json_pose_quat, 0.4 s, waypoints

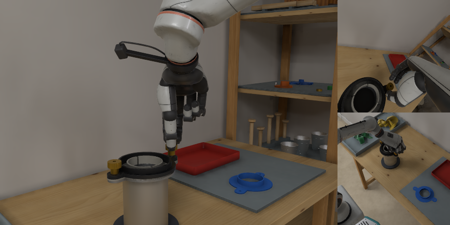R 600 70 201, 4 -1 -100, 71 -70 3, 34, tips 21 39 176, 34 94 178, 9 94 178, -14 57 94, -30 55 84. Base. Camera 27 574 404, 74 -64 -18, -65 -76 0
{"arm": {"position": [0.600, 0.070, 0.201], "rotation": [0.013, 0.922, 0.386, 0.014], "gripper": 0.034, "thumb": [0.021, 0.039, 0.176], "index": [0.034, 0.094, 0.178], "middle": [0.009, 0.094, 0.178], "ring": [-0.014, 0.057, 0.094], "little": [-0.030, 0.055, 0.084]}, "base": [0.000, 0.000, 0.000]}

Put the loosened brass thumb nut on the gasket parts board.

{"arm": {"position": [0.602, 0.070, 0.196], "rotation": [0.020, 1.000, 0.007, -0.002], "index": [0.034, 0.093, 0.178], "ring": [-0.014, 0.057, 0.093]}}
